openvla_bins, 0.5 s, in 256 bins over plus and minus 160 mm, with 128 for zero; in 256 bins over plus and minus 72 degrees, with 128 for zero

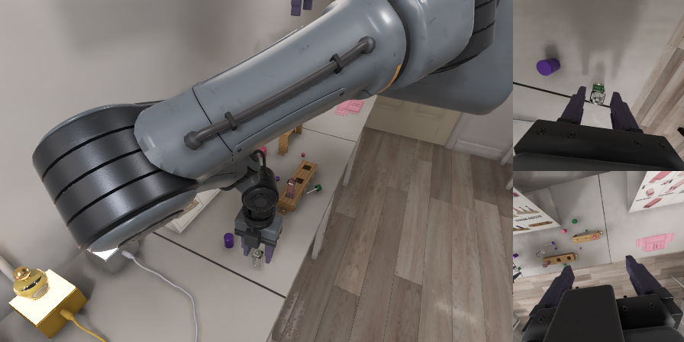R 145 -519 912, 0 77 64, 46 -56 68, 94. L 4 194 683, 0 77 64, 93 23 -28, 44. Camera 1440, 0 -77 -64

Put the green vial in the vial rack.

128 128 128 128 128 128 255 127 134 132 128 128 128 120
